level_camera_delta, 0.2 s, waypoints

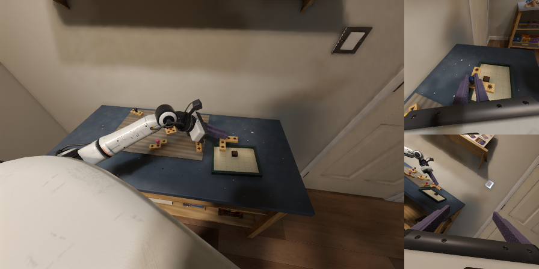R 467 282 -90, -5 7 100, 91 -40 8, 128. L 89 428 420, 78 57 24, 30 0 -95, 16. Base. Head 33 46. Camera 526, 0 71 70, 100 0 0

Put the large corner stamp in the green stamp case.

R500500500500500500500 L514501496500500500484 B500500500
